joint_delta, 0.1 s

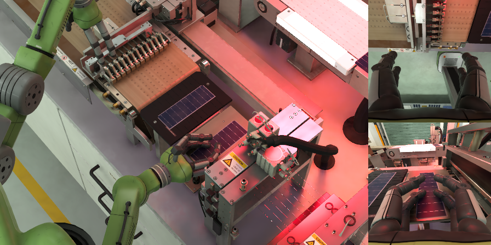R joints -39 -22 49 60 85 50 -17, 596 6 214, 99 -6 -15, -7 -100 0, 15, tips 18 -15 146, 18 16 147, -18 16 147, -18 -16 147. L joints 24 11 90 17 72 -162 138, 517 396 357, 0 0 -100, 0 -100 0, 126, tips 18 74 147, 18 -74 147, -18 -74 147, -18 74 147. Torso joints 773. Camera 34 -581 1592, 34 42 -84, 76 -65 -2

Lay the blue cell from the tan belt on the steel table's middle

R516516495487508482503501t500500500i500500500m500501500r500500500 L500500501499500500500500
